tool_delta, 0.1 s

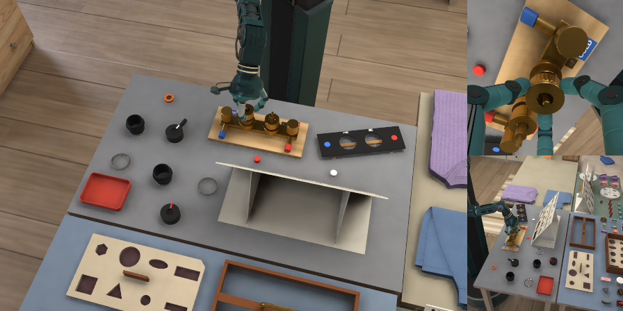R -2 1220 916, 0 100 0, 30 0 95, 39, tips 0 -28 152, 24 14 152, -24 14 152. Base. Camera 1321, -3 85 53, 100 3 0

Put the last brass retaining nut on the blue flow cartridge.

R500501500500500500485t500514495i484491492m516491493 B500500500
